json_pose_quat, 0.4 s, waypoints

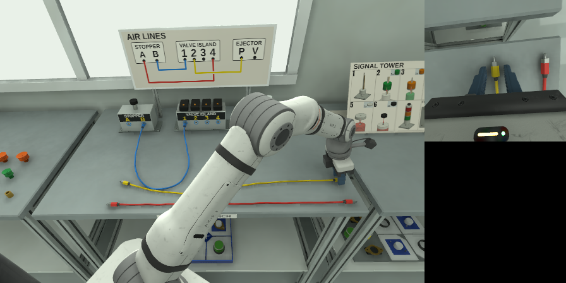R 663 -313 21, 14 -26 -95, -87 -49 0, 30. Base. Camera -14 -224 648, 65 41 -64, 51 -86 -4
{"arm": {"position": [0.663, -0.313, 0.021], "rotation": [0.076, 0.852, -0.501, 0.130], "gripper": 0.030}, "base": [0.000, 0.000, 0.000]}

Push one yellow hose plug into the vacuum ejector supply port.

{"arm": {"position": [0.664, -0.313, 0.014], "rotation": [0.076, 0.855, -0.497, 0.131], "gripper": 0.000}}
